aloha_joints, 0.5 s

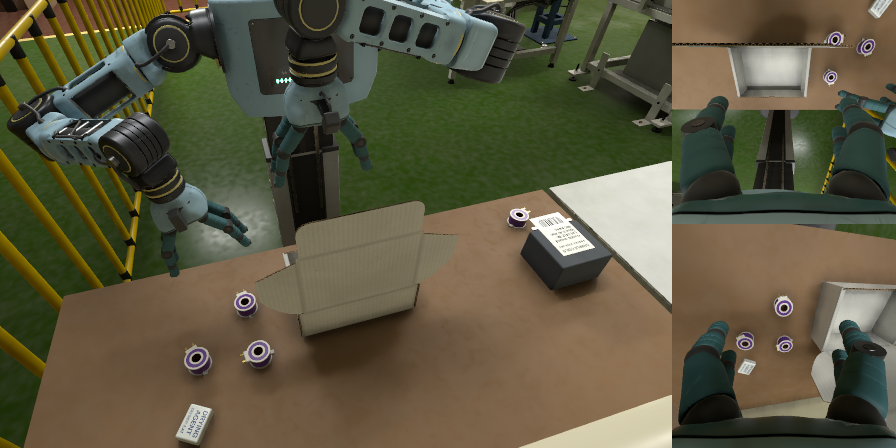R joints 20 68 -20 131 80 -94 -47, 373 -250 186, 6 20 -98, -8 98 19, 112, tips 19 -66 131, 19 66 131, -19 66 131, -19 -66 131. L joints 95 5 -70 87 -86 110 -7, 410 -44 349, 0 0 -100, 0 -100 0, 112, tips 19 66 131, 19 -66 131, -19 -66 131, -19 66 131. Torso joints 792. Base. Camera 882 -137 696, -69 16 -70, 26 96 -3
[1.654, 0.095, -1.226, 1.516, -1.504, 1.927, -0.124, 1.00, 0.019, 0.066, 0.131, 0.019, -0.066, 0.131, -0.019, -0.066, 0.131, -0.019, 0.066, 0.131, 0.344, 1.191, -0.344, 2.283, 1.401, -1.632, -0.825, 1.00, 0.019, -0.066, 0.131, 0.019, 0.066, 0.131, -0.019, 0.066, 0.131, -0.019, -0.066, 0.131, 0.792, 0.000, 0.000, 0.000]

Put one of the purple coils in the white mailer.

[1.655, 0.094, -1.225, 1.515, -1.503, 1.928, -0.124, 1.00, 0.019, 0.066, 0.131, 0.019, -0.066, 0.131, -0.019, -0.066, 0.131, -0.019, 0.066, 0.131, 0.813, 1.171, -0.990, 2.271, 1.254, -1.489, -0.731, 1.00, 0.019, -0.066, 0.131, 0.019, 0.066, 0.131, -0.019, 0.066, 0.131, -0.019, -0.066, 0.131, 0.791, 0.000, 0.000, 0.000]
